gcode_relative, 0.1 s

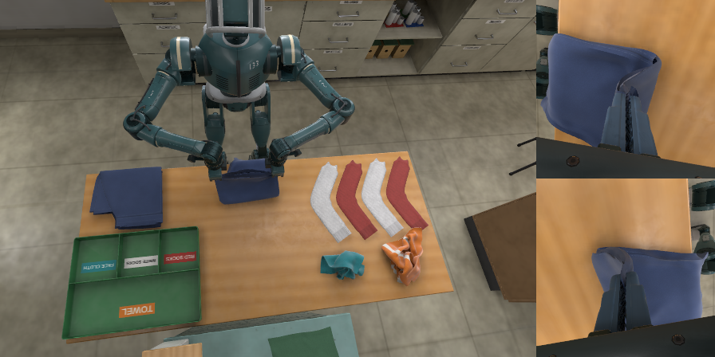R 463 -117 181, 0 0 -100, -100 0 0, 4. L 465 124 174, 0 0 -100, 100 -1 0, 3. Base. Camera 956 -52 1323, -37 12 -92, 11 99 8

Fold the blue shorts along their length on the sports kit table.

T1 G91 G1 X-6.0 Y0.6 Z-3.8 A-0.1 B-1.2 C0.0 S0.2
T2 G91 G1 X-5.6 Y0.2 Z-4.5 A-0.1 B-0.9 C0.2 S5.3
